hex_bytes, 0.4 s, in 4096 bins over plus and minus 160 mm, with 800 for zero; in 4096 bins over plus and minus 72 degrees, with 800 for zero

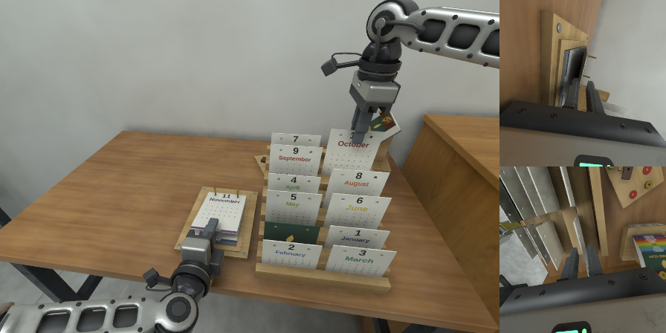R 232 244 440, 0 100 -1, 13 1 99, 17. L -84 428 339, 14 18 97, 2 -98 18, 14. Base. Head -21 37. Camera 475, 0 60 80, 100 0 0

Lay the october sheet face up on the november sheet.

7FF7FE7DC800800800FF87FE8067F2800800800DB7800800800800800
